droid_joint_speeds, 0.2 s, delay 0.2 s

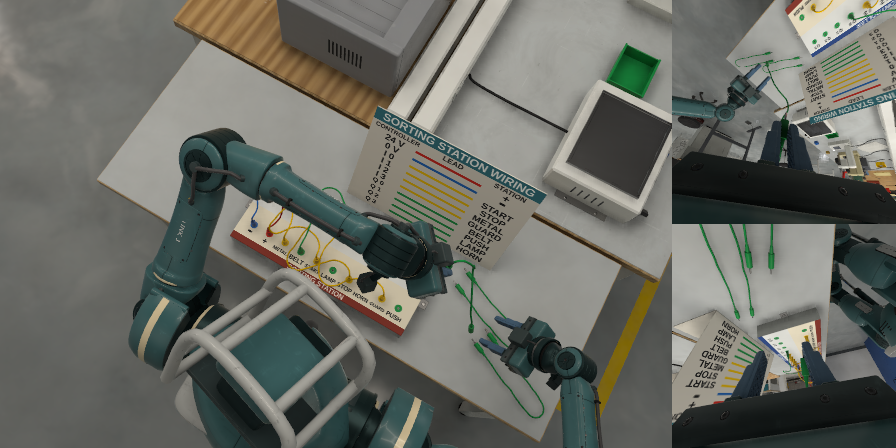R joints 77 91 -95 110 125 -59 -79, 357 -328 195, 9 64 -77, -99 14 0, 49. L joints 132 4 -84 94 111 -72 45, 340 -151 521, 32 -40 -86, 78 63 0, 10. Torso joints 475. Base. Camera 57 -96 1511, 25 13 -96, 49 -87 1

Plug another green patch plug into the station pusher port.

[0.00, 0.00, 0.00, 0.00, 0.00, 0.00, 0.00, 0.55, -0.01, -0.04, -0.01, -0.02, -0.02, 0.01, 0.02, 1.00, 0.000, 0.000, 0.000, 0.00]
